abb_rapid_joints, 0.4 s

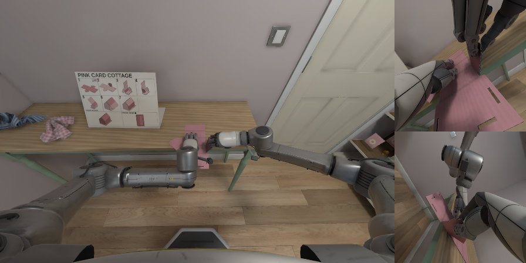R joints 35 55 -66 101 -35 25 54, 531 -67 51, 39 53 -75, -26 85 47, 0, tips 17 40 133, 19 53 133, 7 48 72, -11 44 63. L joints 38 28 -77 116 -3 -92 89, 527 19 -22, 14 0 -99, -99 -1 -14, 39, tips 30 -105 101, 29 -155 105, 5 -165 111, -19 -156 105. Torso joints 712. Base. Head 0 49. Camera 133 -1 608, 66 0 -75, 0 -100 0
T_ROB_R: MoveAbsJ [35.3,55.3,-65.7,101.4,-35.0,25.1,54.2], vmax, fine, tool0;
T_ROB_R: g_MoveTo 0.0;
T_ROB_R: Set_thumb [16.9,39.5,132.8];
T_ROB_R: Set_index [18.6,52.7,133.4];
T_ROB_R: Set_middle [6.6,47.7,71.8];
T_ROB_R: Set_ring [-10.9,44.4,62.7];
T_ROB_L: MoveAbsJ [37.8,27.9,-77.2,115.7,-3.2,-91.6,89.2], vmax, fine, tool0;
T_ROB_L: g_MoveTo 39.4;
T_ROB_L: Set_thumb [30.5,-104.7,100.8];
T_ROB_L: Set_index [28.6,-155.3,104.6];
T_ROB_L: Set_middle [4.8,-165.3,111.2];
T_ROB_L: Set_ring [-19.5,-156.3,105.4];
Set_torso [712.1];
Set_base [0.0,0.0,0.0];
Set_head [0.0,48.7];

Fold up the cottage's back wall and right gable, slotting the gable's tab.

T_ROB_R: MoveAbsJ [37.9,55.3,-67.3,100.3,-35.5,24.2,56.1], vmax, fine, tool0;
T_ROB_R: Set_thumb [19.9,72.0,116.8];
T_ROB_R: Set_index [25.6,22.3,113.5];
T_ROB_R: Set_middle [6.6,48.2,67.8];
T_ROB_R: Set_ring [-10.9,46.8,60.5];
T_ROB_L: MoveAbsJ [38.2,31.1,-75.7,119.3,-0.5,-90.7,86.5], vmax, fine, tool0;
T_ROB_L: g_MoveTo 46.5;
T_ROB_L: Set_thumb [28.4,-98.4,107.8];
T_ROB_L: Set_middle [4.8,-165.9,109.6];
Set_base [-0.1,-0.2,0.0];
